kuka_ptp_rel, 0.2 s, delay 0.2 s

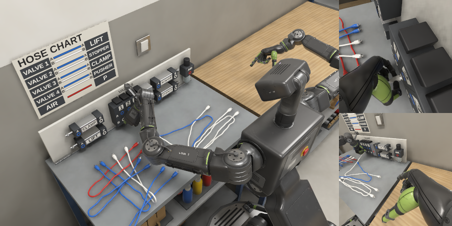R joints 60 101 -53 96 144 -69 -10, 366 -403 203, -17 65 -74, 97 26 0, 72, tips 15 -12 123, 15 105 124, 6 44 74, -10 40 66, -21 39 59. L joints 77 28 -71 66 51 -88 138, 675 218 53, 45 -39 -81, 0 -90 43, 3, tips 18 -33 106, 19 -58 108, 6 -45 62, -10 -43 55, -22 -42 51. Torso joints 377. Base. Camera -285 782 1147, 55 -46 -70, -67 -74 -4

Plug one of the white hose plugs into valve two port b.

L: PTP_REL {A1 0.00, A2 0.02, A3 0.01, A4 0.06, A5 -0.01, A6 -0.03, A7 0.03}
L: GRIP(0.0)
L: SET_thumb({thumb_x 0.5, thumb_y -2.8, thumb_z -1.1})
L: SET_index({index_x 0.7, index_y 1.9, index_z -1.9})
